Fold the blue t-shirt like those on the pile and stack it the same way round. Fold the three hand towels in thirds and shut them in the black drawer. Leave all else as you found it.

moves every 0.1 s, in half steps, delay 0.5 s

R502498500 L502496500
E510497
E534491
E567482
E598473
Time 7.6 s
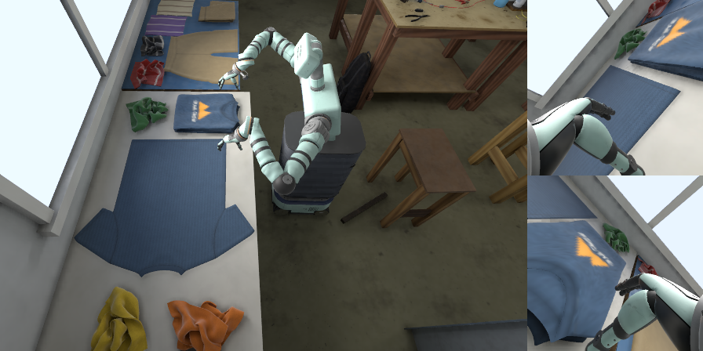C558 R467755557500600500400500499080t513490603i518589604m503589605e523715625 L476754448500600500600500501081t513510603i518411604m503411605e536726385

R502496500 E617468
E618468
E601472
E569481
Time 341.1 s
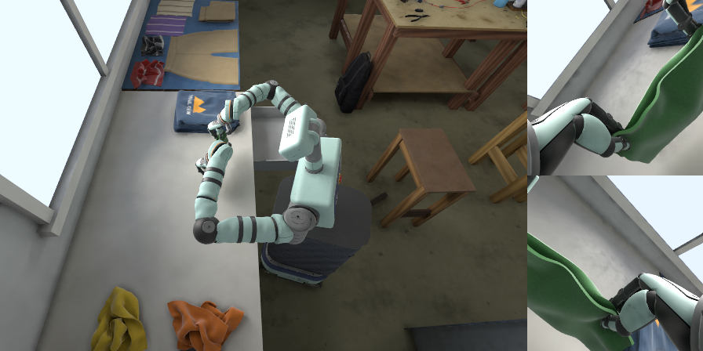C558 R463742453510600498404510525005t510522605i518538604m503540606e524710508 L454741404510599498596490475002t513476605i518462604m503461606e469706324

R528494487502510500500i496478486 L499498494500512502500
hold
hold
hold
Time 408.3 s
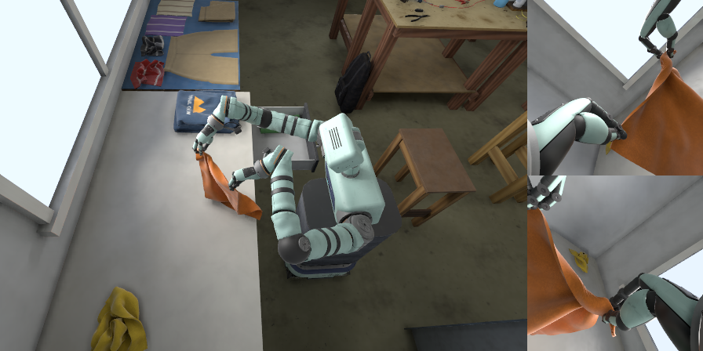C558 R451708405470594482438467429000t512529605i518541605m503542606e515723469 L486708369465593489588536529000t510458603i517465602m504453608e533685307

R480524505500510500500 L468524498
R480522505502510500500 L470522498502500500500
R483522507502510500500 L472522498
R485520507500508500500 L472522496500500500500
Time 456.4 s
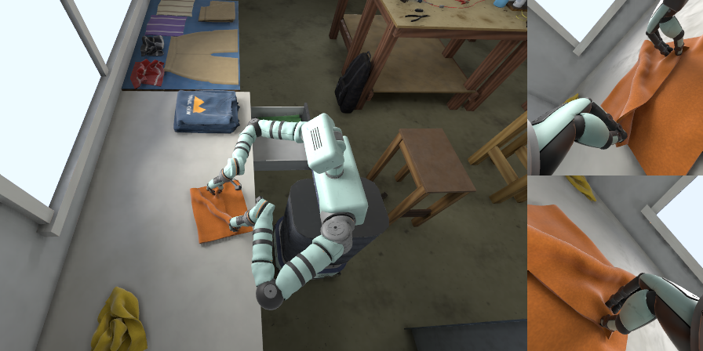C558 R461778399497600499402497479011t512523605i518547606m503547606e506746476 L489769353497600500599503515000t510462604i517466603m502459607e521724283

Rt505536482i498478488m501489494
hold
hold
Rt506535481i498478488m501488494
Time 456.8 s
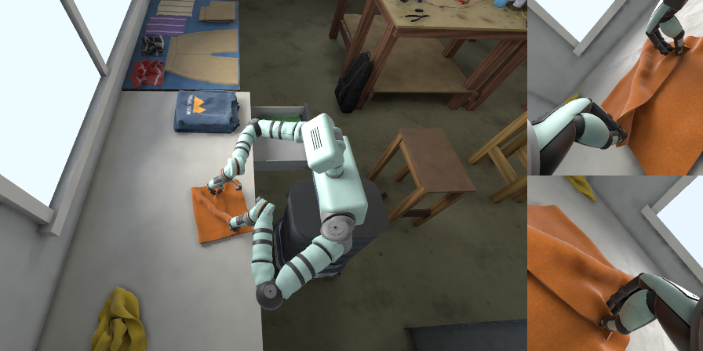C558 R462777399497600499402497479008t512524605i518546606m503543606e506746476 L489769353497600500599503515000t510462604i517466602m502459607e521724283

R498498502t506536481 L496494500
R494490502m501487493 L484488497498500504500
R492482501i498478487 L474482494498498506500
R490476501502500500500 L473478492500496506500
R488472501t506536481 L473476492500496506500i497517488
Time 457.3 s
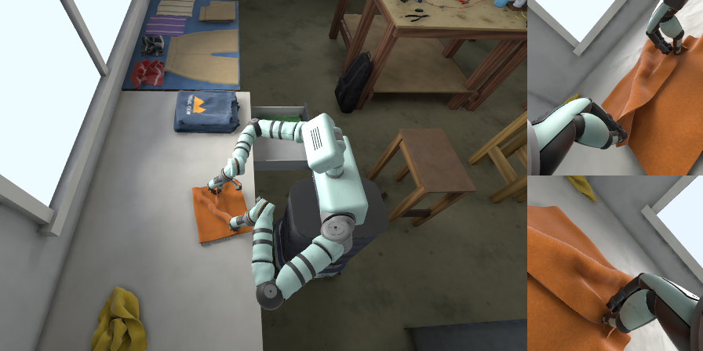C558 R462777399497600499402497479002t512527604i517542605m503542604e506746476 L489769353497600500599503515000t510462604i517466602m502459607e521724283

R486472501500498500500 L469476492498498506500
R482474501 L466478493498498506500
R480474500500500502500m501487493 L464478493500496506500
R476476500 L460476493500498506500
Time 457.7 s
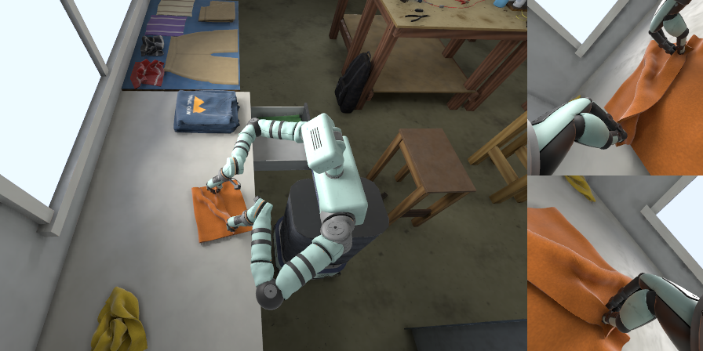C558 R460775400497600499402497479001t512528604i517540605m504542605e505744475 L485766352495600499599506516000t510462604i517466602m502459607e521723282

R472474500500498504500 L459474491500498506500
R468474500t506537481i497478487m502487493 L461474489498498506500
R466474501 L461474489498498506500
R464474501498500502500 L459474489500498506500
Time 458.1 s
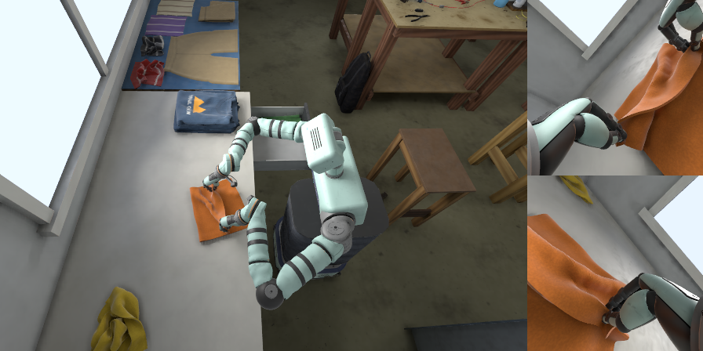C558 R457771400498600500403498478001t512528604i517540605m504542605e504742475 L478762351491600498598509518000t510462604i517466602m502459607e521722283

R464474499498500504500t506537480i497477487m502486492 L459476489500498506500
R464476499500498504500 L457476491500498506500
R464478497500498504500t506538480m502485492 L457476491500498506500
R464480497 L457478491498498506500
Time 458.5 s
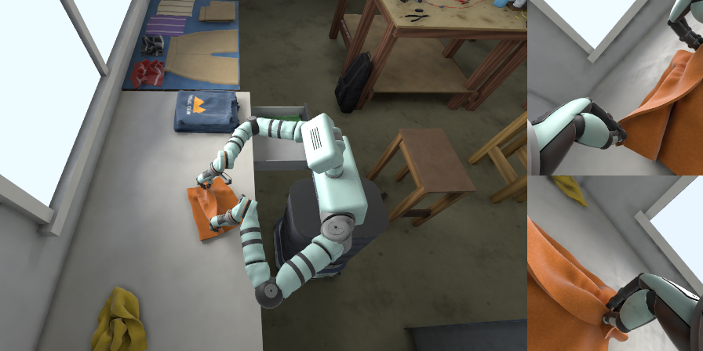C558 R449765400496600500403496477000t512528605i518540605m503541605e502738472 L467757348487599497597513520000t510462604i517466602m502459607e520721284

R462478497500500504500t506539479i497478486 L457478491498498506500
R462478497 L457478489500500506500
R462478497500500504500m502485491 L457480489500500506500
R462480495 L459482491500498506500
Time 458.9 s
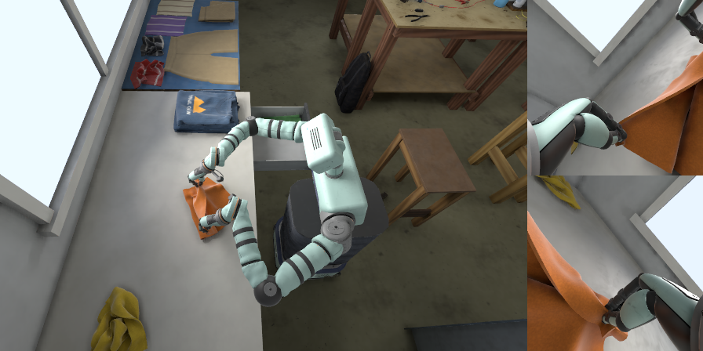C558 R441761400495600499403495476000t512527605i518539604m503541606e501737469 L459753346484599496596516521000t510462604i517466602m502459607e519720285

R464484495498502504500 L461486491498498506500
R468490498498502506500 L463490491498500506500
R468492496500500506500 L463492491500500506500
R468496496500500504500 L465496491500500506500
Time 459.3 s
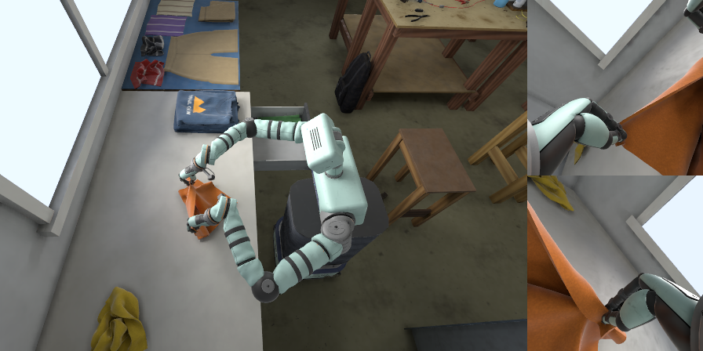C558 R431756399493600499403493476000t512527605i518539604m503541606e499733463 L447748343481598495596520522000t510462604i517466602m502459607e517720288

R470498496500500504500 L465500491500500506500
R470498494500500506500 L467502491498500506500
R472498494 L469502492
R478498496500500504500 L476500494500500504500
